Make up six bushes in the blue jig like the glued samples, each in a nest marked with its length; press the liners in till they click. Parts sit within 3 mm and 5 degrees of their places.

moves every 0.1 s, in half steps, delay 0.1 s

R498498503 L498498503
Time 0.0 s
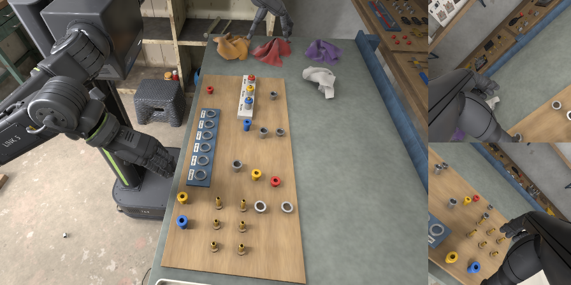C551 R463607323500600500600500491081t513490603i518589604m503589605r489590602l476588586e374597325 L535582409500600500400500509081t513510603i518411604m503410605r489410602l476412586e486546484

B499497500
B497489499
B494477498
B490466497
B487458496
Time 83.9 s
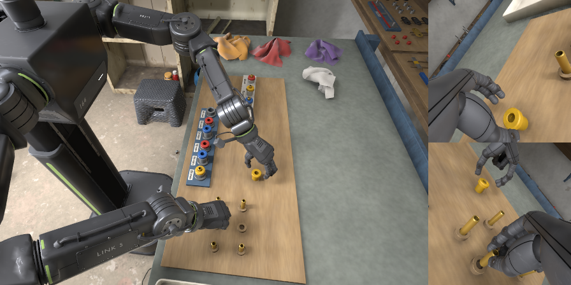C551 R499653310509600504593490536001t512532604i522547606m504544604r491535547l482535543e412584267 L529652347504600497419505558047t513490605i520431606m505431606r492467556l483467550e477590428

L497520508i500505500m500505500
Ri497486495 L498518506t500496500i500505500m500504500
L498514503t500496499i500502499m500503499r500500499
L496508502t500499500i500502500
L496504502t500497500i500503500m500502500
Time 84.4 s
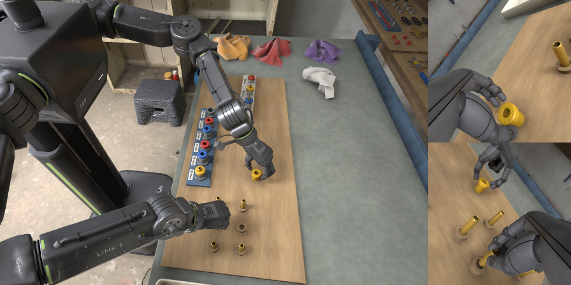C551 R499654310509600504593490536002t514532605i520549607m505544604r491535547l482535543e412584267 L530656348504600497419505558035t513484604i519437605m505437605r492467556l483467550e476592428

Rt503514495i497485494 Lt500494499i500505499m500504499r500499498l500500498
Lt499500500i501500500m500499500r499500500l499500500
Lt500502500i500498500r500500501l500500501
Ll500500501
Li500499500
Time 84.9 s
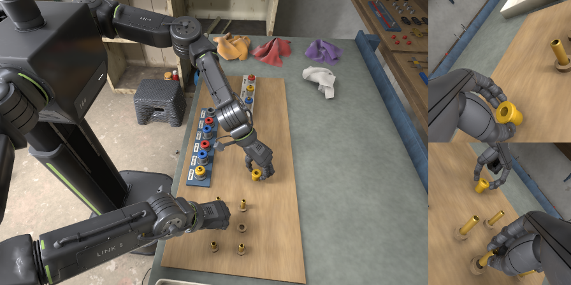C551 R499654310509600504593490536001t513532605i522547607m506544604r491535547l482535543e412584267 L529657348504600497419505558029t512481604i520439605m505439605r492466554l482467549e476592428

hold
hold
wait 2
R498488503 L496496502500504500500t500495500i500505500m500504500
R497476505
R496454514t505514495m499500500 L496496502500506500500i500505500m500504500
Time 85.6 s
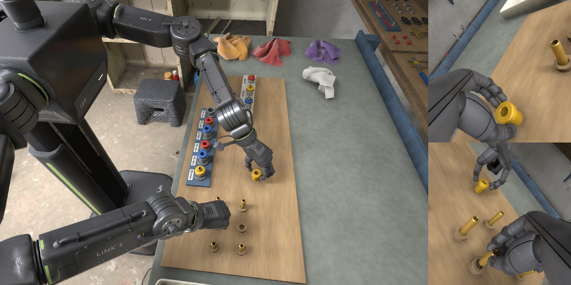C551 R499653310509599504593490536001t513532605i522547606m506544605r491535547l482535543e411584267 L529657347504600497419505559029t513481604i520440605m505439605r492466556l482467550e476592428

R493438524 L496498502498506499500t500499500i499500500m500504500
R492434548 L498498503498508499500t500501500m500504500
R488444569 L497498505m500504500
R486462587 L495488511500504500500t500495500i500503500m501500500
R483480594e543490514 L487478523t501489498i500505499m500501499r500500498l500500498e507478526
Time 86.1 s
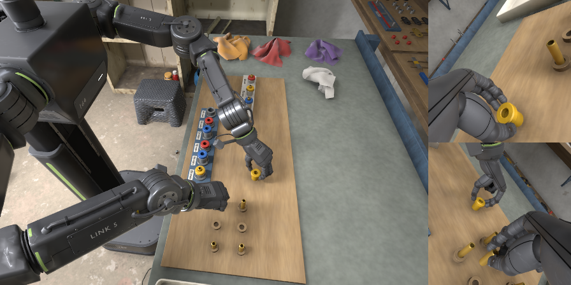C551 R497641318509599504593490536001t512532605i522547606m505545605r491535547l482535543e411582267 L529656348504600496422505562027t513482605i519441605m505444605r492466556l482467550e477592429

R483492599 L472470549500500500500t500492498i500504499m500500499e513466557
R481496600 L457470579500498500500t500493498m500503499r500500497l501500498e513462593
R482498603 L445474601t500493498i500505499m500504499l501500498e508466615
R481500605 L440478612500498500500t501491498i500506499r500500498e501468618
R482500603 L439480613502498501500t501490498m500505499r500500498l500500498
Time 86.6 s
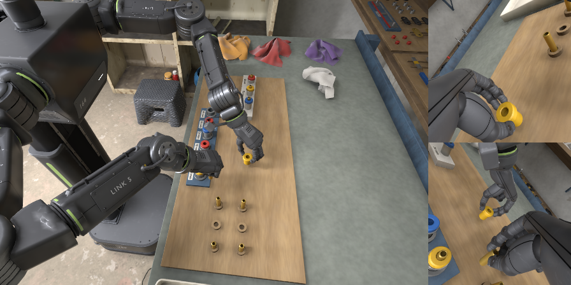C551 R494639340509600503593490536001t512532605i522547606m505545605r491535547l482535543e422581271 L522651361505600496422506562024t512479604i520442605m505443605r492466553l483467547e479586444

R483500602 L438482612501496503500t501488497i499506498m500505498r500500498l500500498
R484500600 L438482612t502487497i499507498r500500498
R483502599t507514495i495486494m501498500e576504560 L439482613m500506498r500500498l500500498
R482508596 L441480614502498501500i499507499r499500498
R484512590 L440480616l500499498
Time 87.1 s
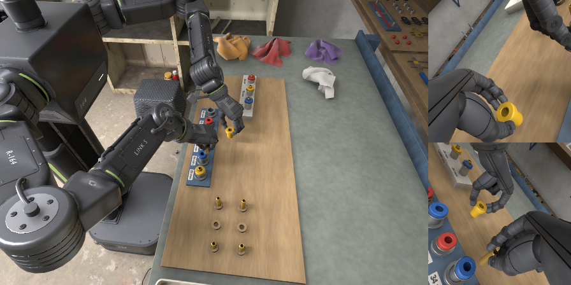C551 R491640362509600503593490536001t513532605i523546606m505545605r491535547l482535543e438583281 L509647386505600496421506561023t513479604i520443605m506444605r492467550l482467545e475581470

R485520574t506512495i494489495m500499499 L438482615502498501500e440484604
R488526554t505510496i495490496 L439486611501498503500r500499499
R492526531t504510497m500500499 L444492599501498503500
R496522514i497489496m500501500 L452500583
R498514503t502510497i496488495 L467510557502498501500
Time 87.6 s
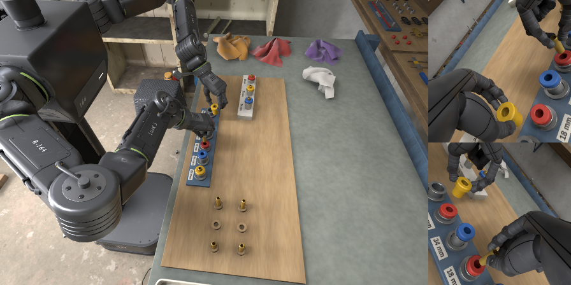C551 R489644375509600503593490536002t515532604i522548606m505544605r491535547l482535543e448586292 L498644408505600496420506559023t513479604i520443605m506444605r492466548l482466543e461579494

L481516533
L490514515
Ri497489496m500499500
hold
hold
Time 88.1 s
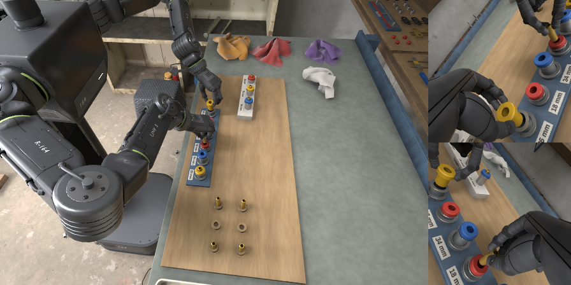C551 R489646375509600504593490536002t514532605i521548606m505545605r491535547l482535543e449588292 L494646416504600497419506559023t513479604i520443605m506444605r492466548l482466543e455581501

Ri496487496
hold
R497498498 L499498497
Rt501509497i497489496 L498500496
L498500496
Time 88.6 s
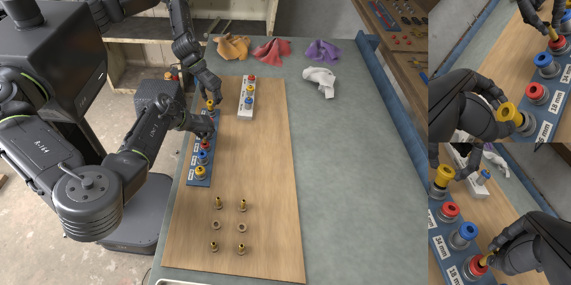C551 R489646375509600504593490536002t514532605i521548607m505545605r491535547l482535543e449588292 L494646416504600497419505559023t513479604i520443605m506444605r492466548l482466543e455581501

hold
L498498499
Rt501510496i497488495
hold
R498500499t501511496
R500502500 L497500501
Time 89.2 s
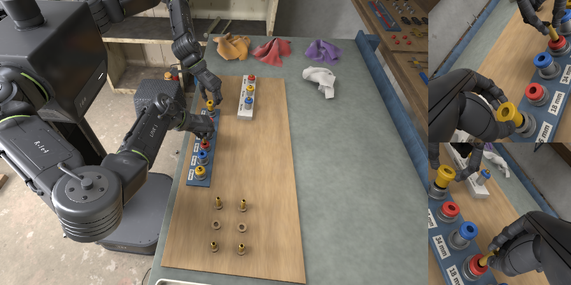C551 R489646375509600504593490536002t513531604i521548606m505545605r491535547l482535543e449588292 L494646416504600497419505559023t513479604i520443605m506444605r492466548l482466543e455581501

R500506500 L497504501
R500508500t502512496 L497508501
R498510499i497488495 L497510501
R497510498503500499500m500499499 L497510501497500501500
R495508497505500496500 L499508502493500503500
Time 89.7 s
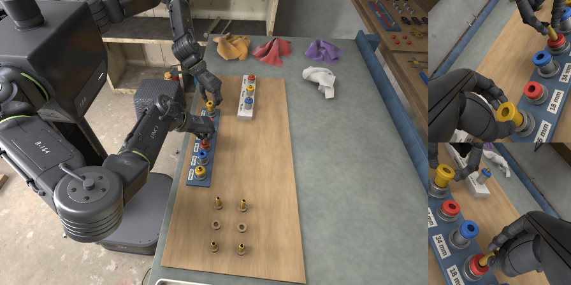C551 R489648375509600504593490536002t513531604i521547606m505545605r491535547l482535543e449589292 L494648416504600497419505559023t513479604i520443605m506444605r492466548l482466543e455582501

R495508497508500496500i496488495m500498499 L499508502493500503500
R495508497508500496500 L499508502493500503500
R496508495507500497500 L499508502493500503500
R498508496505500496500 L499508502
R497510498t502513496i497487495 L499510502496500502500
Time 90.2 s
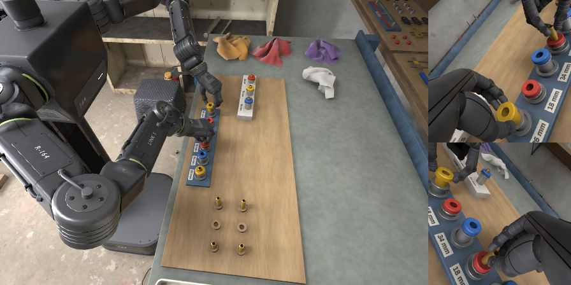C551 R489650375511599508592487536002t513531604i520548606m505545605r491535547l482535543e446592290 L494649416502600493419506558023t513479604i520443605m506444605r492466548l482466543e454583502

R498512499 L497510501
R498514499 L497510501
R498510499 L497510501
L498510499
L498508499
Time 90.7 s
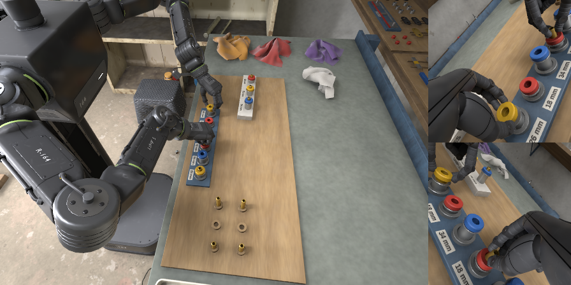C551 R489652375513599509592485536002t513532605i520548606m505545605r491535547l482535543e446594290 L494652416501600490419506558023t513479604i520442605m506444605r492466548l482466543e453585503

hold
hold
hold
Rt502510497i498490496 L497500498504500501500t501490498i499506499m499504499r500499499l500499500
Rt501503499i499496499m500499500 L497500498507500500500t500497500i500502500m500501500r500499500
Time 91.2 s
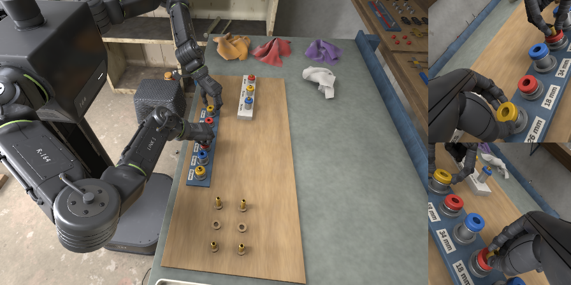C551 R489653374513599509592485536002t513532605i520548606m505545605r491535547l482535543e446594290 L494653416501600490419506558023t513479604i520442605m506444605r492466548l482466543e454585502

Rt500499500i500501500m500501500 L498498499512500501500t500501500i500499500m500499500r500501500l500501500e516488487
Rt500499500i499502500m500502500 L498498499512500501500t500501500i500499500r500501500l500501500
Rt500498500i499502500m500503500 L498492499512500501500t500502500i500498500m500498500
Rt500498500i499502500m500503500 L497486498509500501500t500502500i500498500m500497500
Rt500495500i500505499m500506500r500500501l500500501 L498482499t500505500i500494500m500494500r500500501l500500501
